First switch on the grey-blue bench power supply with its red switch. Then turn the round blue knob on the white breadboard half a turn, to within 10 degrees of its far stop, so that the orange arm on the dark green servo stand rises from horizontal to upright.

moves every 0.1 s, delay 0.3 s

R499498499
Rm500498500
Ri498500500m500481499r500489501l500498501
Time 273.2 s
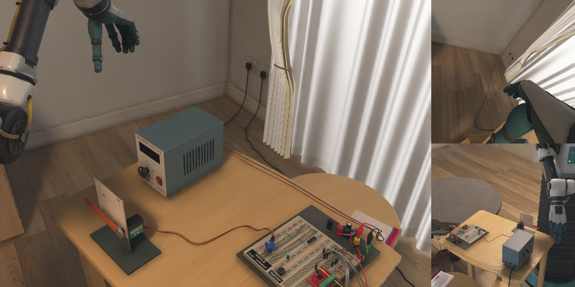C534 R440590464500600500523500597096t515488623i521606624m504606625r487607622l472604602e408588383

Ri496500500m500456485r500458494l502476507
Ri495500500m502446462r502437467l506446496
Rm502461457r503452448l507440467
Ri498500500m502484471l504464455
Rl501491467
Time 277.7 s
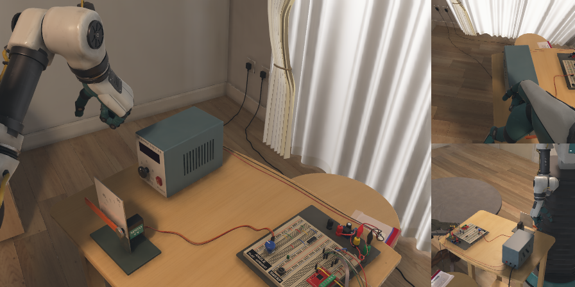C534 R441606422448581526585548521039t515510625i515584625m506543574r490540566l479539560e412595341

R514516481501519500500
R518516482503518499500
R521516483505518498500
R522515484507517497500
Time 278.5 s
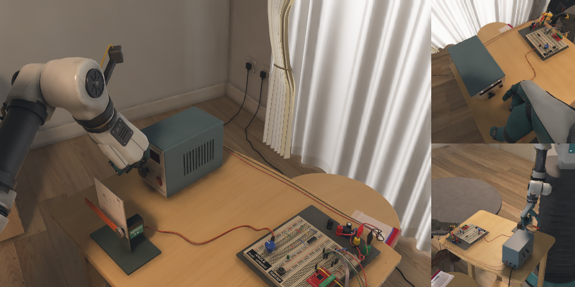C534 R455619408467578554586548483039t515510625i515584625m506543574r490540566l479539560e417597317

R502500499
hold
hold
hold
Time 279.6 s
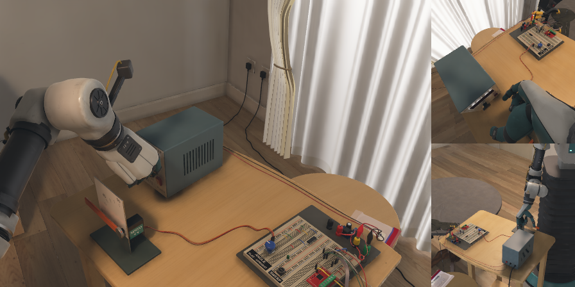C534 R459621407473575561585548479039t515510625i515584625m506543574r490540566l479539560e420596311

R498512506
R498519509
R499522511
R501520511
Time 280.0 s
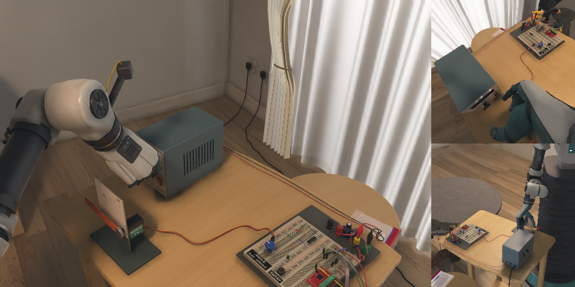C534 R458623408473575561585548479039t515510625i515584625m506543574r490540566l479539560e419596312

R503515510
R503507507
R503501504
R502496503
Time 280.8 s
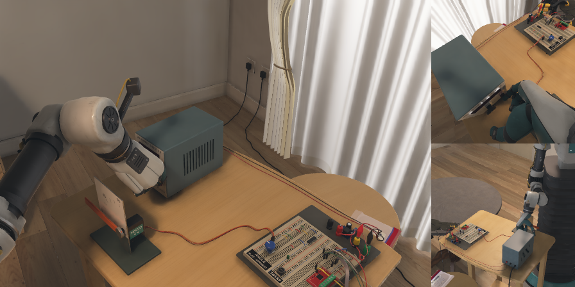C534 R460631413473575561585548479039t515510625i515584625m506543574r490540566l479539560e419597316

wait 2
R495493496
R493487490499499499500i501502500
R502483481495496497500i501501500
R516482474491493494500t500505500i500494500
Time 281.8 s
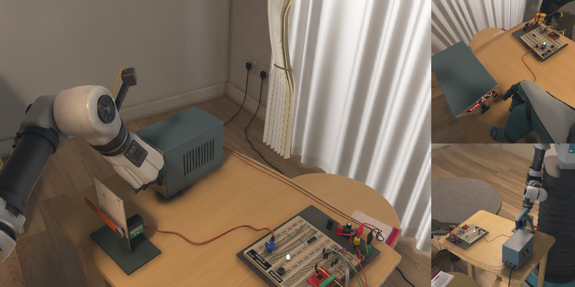C534 R463625405474581553589541481035t515512625i515581625m506543574r490540566l479539560e428595309

R544502477491486489500t500503500
R546505478491486489500t501507498i501491498m500500499r500500499l500500499
R547507477491487490500t500501500i500499500m500501500
R547507477490488490500t499499500
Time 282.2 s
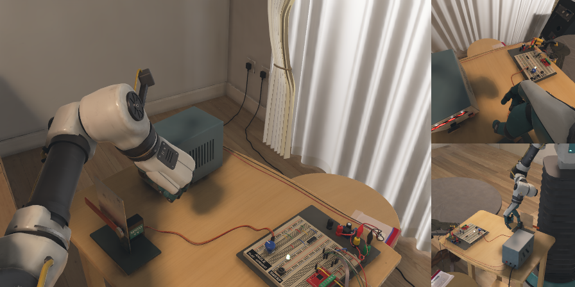C534 R480624393477590537596527494021t515521625i515572625m506543574r490540566l479539560e452582296

R546505477489488490500i499503501m500500501
R545504477489488490500r500500501
R543503478489488490500
R539503481490488490500
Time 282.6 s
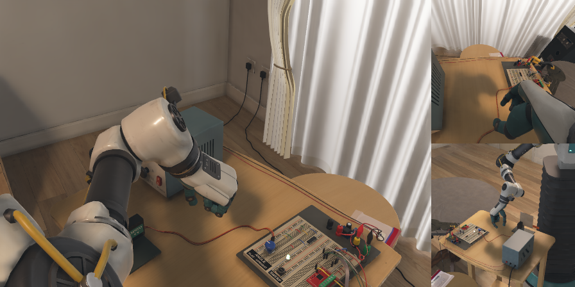C534 R499627382484596521599514510018t515524624i516570625m506544574r490540566l478539559e470563290

R530504486492487491500
R521505489494487493500
R511504493496489496500
R504503497498492498500
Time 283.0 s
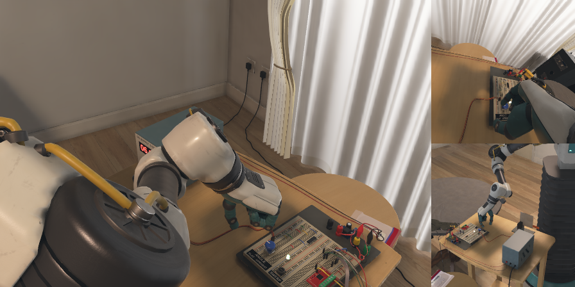C534 R518630373496600504596503528019t515523624i515570626m506543575r490540566l478539559e478551290

hold
hold
hold
R501502501500497499500
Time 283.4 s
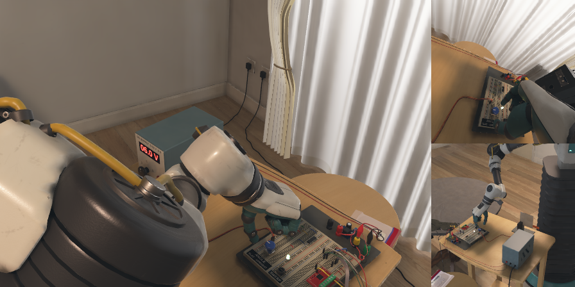C534 R521631370500600500592500539019t515523624i515570625m506543575r490540566l478539559e479550289

R504506502500493499500
R505511502500489500500
R505514503500487500500t500506500i500495500
R503514502500488500500t500510500
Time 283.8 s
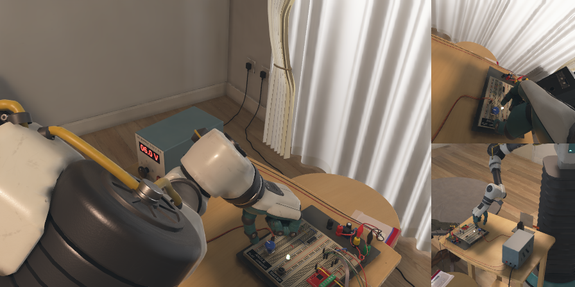C534 R522632371501600500591500541019t515523624i515570625m506543575r490540566l478539559e477552289

R501510501500491500500t500504500i500494500
R500505500t500504500i500494500
Rt501500500i500498500
R499499501t501506499i501495499m500500499r500500499
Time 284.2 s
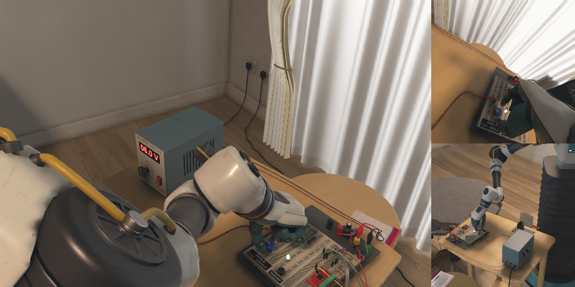C534 R523638371500600500583500555010t515530624i515566626m506543575r490540566l478539559e474557289

Rt501510497i501491497m500500497r500500497l501500498
R499498501500504500500t501512496i501489496
R499498501500509500500t501511497m500500497r500500497l501501497
R499498501500518500500t501512497i502490497m500500497r500500497
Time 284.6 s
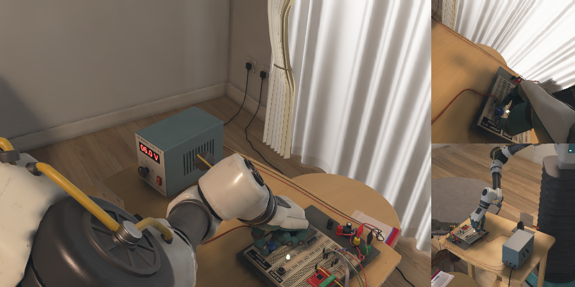C534 R524639371500600500582500557006t515531624i516561625m506543574r490540566l478539559e474558289

R499497501500526499500m500500497r500500497l500500498
R499497501500531499500m500500497r500500497l500500498
R500498501500532499500t501513496i501489496m500500497r500500497l500500498
R500498501500531500500t502513496i501488496m500500497l500501498
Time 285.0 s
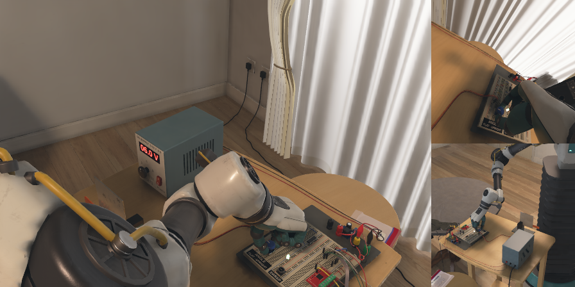C534 R524640371500600500591500542004t515533624i516560625m506544570r490540562l479540556e470564291

R500498501499531500500m500500497r500501498l500501498
R500498500499531500500i502489496m500500497l500501498
R499498500500532499500
R499497500500532499500m500501498r499501499l500501499
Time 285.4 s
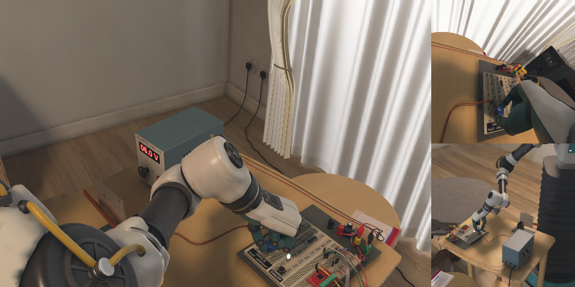C534 R524639371500600500600500500004t515533624i516560625m506544566r491540559l479541553e464575300

R499497501500532500500
R500497501499531500500
R500498500499531500500r500501499
R499498500500531500500
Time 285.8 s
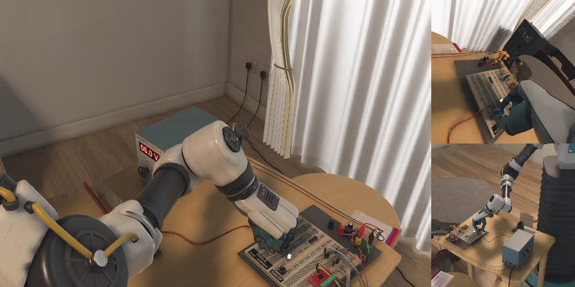C534 R523639371500600501588500453004t515533624i516559625m506545563r490541557l478542551e460581313

R499497500500530500500
R499497500499523500500
R500497500499515499500t502510497i501492497
R500498500500508499500t501503499i501497499
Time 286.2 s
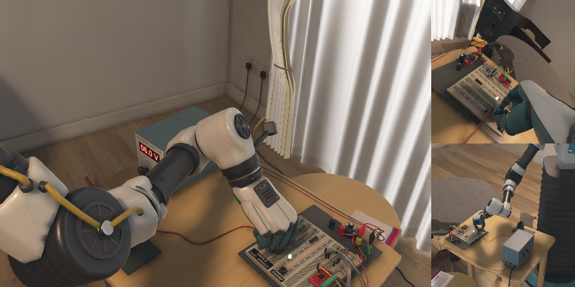C534 R523640371500600500564500423004t515533624i516559625m506545563r490542556l478542551e459582327

Rt500499500i500501500
Rt500497500i500503500
R499497499500499500500t500496500i499505500
R499498499500494500500t501492500i499508500m500499505r500500503l501498502
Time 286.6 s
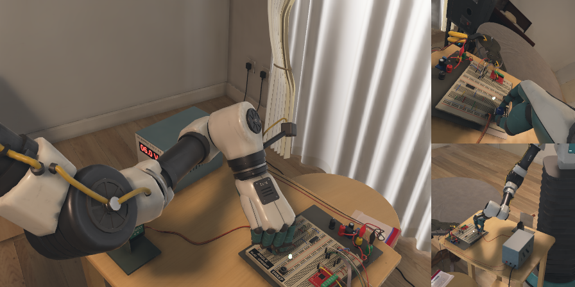C534 R524640371501600500548500412006t514532624i516560625m506545563r490542556l478542551e459581332

R498499499500487500500m500499504r500499504l500499503
R499499500500475500500t501496500m500499507r500498507l500498505
R499498500500465500500m500500506
R499498499500459500500m500500506r500499505
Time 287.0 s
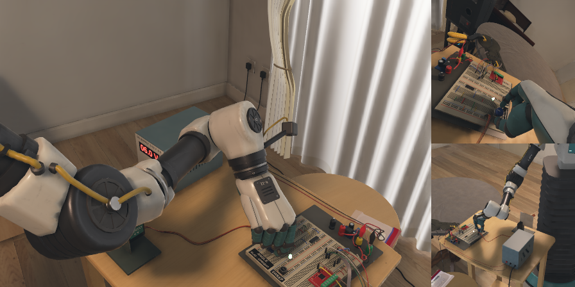C534 R524639371501600500553500415016t515525624i515568625m506544566r490542558l479541552e459582329

R499498499500457500500m500500502r500500502l500500502
R499498500500457500500m500500502r500500502
R498498501500457500500
R499499501500457500500l501500501
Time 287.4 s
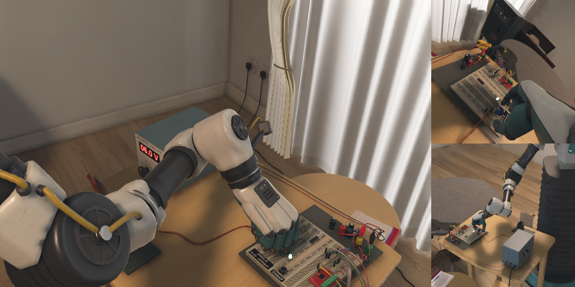C534 R524639371500600500586499449019t515523624i515570625m507543573r490540565l478540557e460581313

R499499501500457501500l501500501
R499498500500457501500
R499498501501459500500l500499501
R499498501501468500500
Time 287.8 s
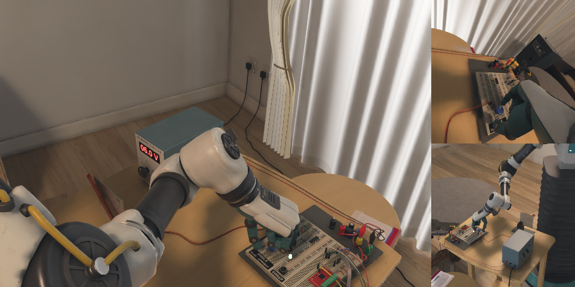C534 R524639371501600499600499506019t515523624i515570625m507543574r490540566l479540558e466571296

R499498501501480501500l500500501
R500498500500490501500
hold
hold
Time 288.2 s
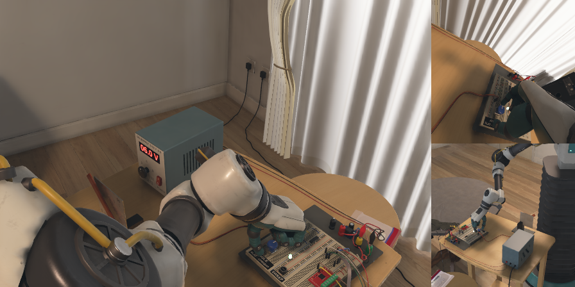C534 R523639371501600499585500553019t515523624i515570625m507543574r490540566l479539559e473559289

hold
R501498502t500511500i501490500
R503498503501501500500t500503500i500498500r500500499l500500499
Rt500503500i500498500r500501500l501500500
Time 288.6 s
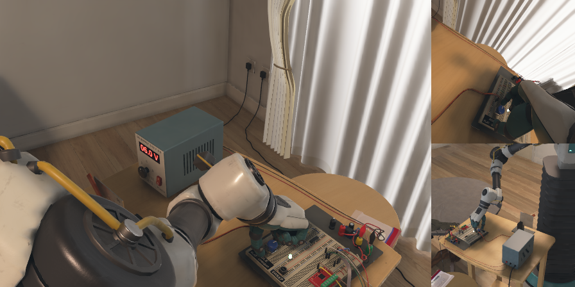C534 R524639371500600500582500558019t515523624i515570625m507543574r490540566l479539560e474557289

R501499501t500504500i500497500
Rt500504500i500497500
R499499500500501499500t500504500i500497500
R499499501500504499500t500502499
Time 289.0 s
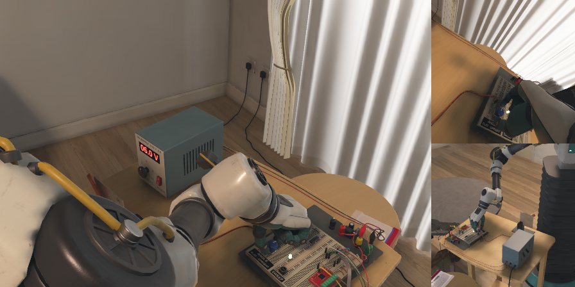C534 R525639372500600500582500557010t515529624i516565625m507543574r490541566l479539560e474558290

R499499501500509500500t500508498i500494499m500500498r500500498l500500498
R499498501500518500500t501512496i501490496m500500497r500500497l500500497
R500498501500526500500t502514496i502489496m500500497
R499498501500530500500t502514496i502489497m500500497r500500497l500500497
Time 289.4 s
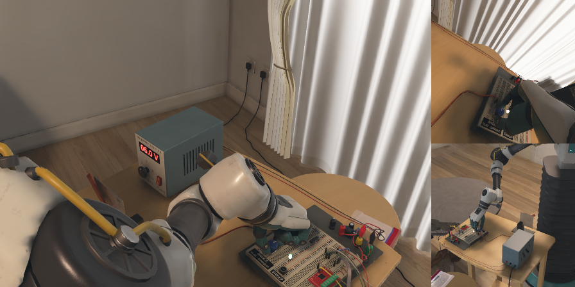C534 R525639372500600501587500550006t515531624i516561625m507543573r490541565l479539559e473560290

R499497501500531500500m500500497r500500497
R499497501500531500500m500500497r500500497l501501498
R500498501499532500500i501489496m500500497r500500497l501501498
R500498501499532500500
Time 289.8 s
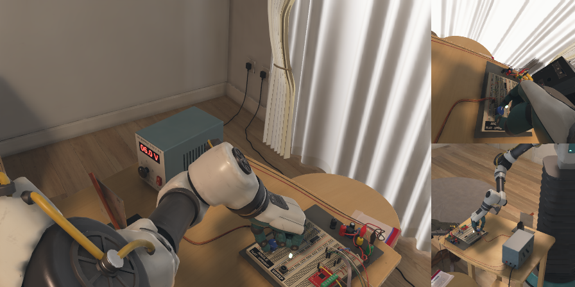C534 R525639372500600501599500516004t515533624i516560625m507544569r490541562l479539555e467570295

R499498501499531500500m500500497r500501497l500500498
R499498500500531500500
R499497500500531499500m500500497l500501498
R500497500499531499500m500501498r499501498
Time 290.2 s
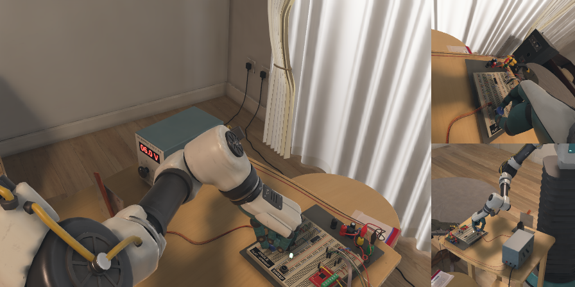C534 R525640372500600501595500468004t515533624i516560625m507544566r491541558l479540553e462579307

R500497500499531500500
R499498500500531500500
R499498500500530500500
R499498500500523500500
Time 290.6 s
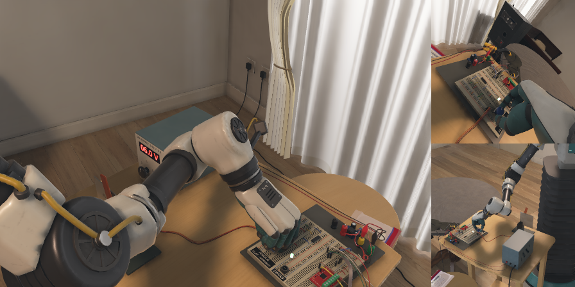C534 R525639372500600500572500431004t515533624i516560625m507545563r490542556l479541551e459582321

R499497500500516500500t501510497i501492497r500501500
Rt500503499i500497499
R499497500500503500500t501499500i500501500r500499500
Rt501497500i500503500r500499500
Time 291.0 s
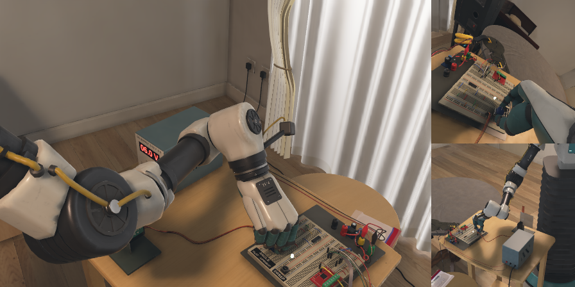C534 R525640372500600501549500413005t514533624i516560625m507545563r490542556l479541551e460581331

Rt501495500i500505500
Rt501492500i500508500m500500502r500500503l500500503
Rt500494500m500499507r500499504l500499503
Rm499499509r500499507l500498506
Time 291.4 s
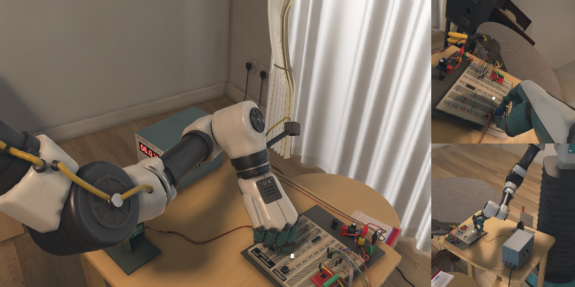C534 R525639372500600501548500412012t515528624i516565625m507545563r490541556l479541551e460581332

Rm499499507
Rm500500504r500500504l500500503
R499498499r500500502l500500502
Rr500500502
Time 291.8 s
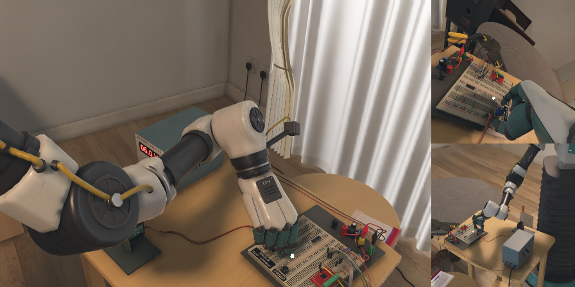C534 R525639372500600501548500413018t515523624i516570625m506543572r490540563l478539557e460581332

Rm500500501
hold
hold
R499491500
R499484500t500493500i499508500
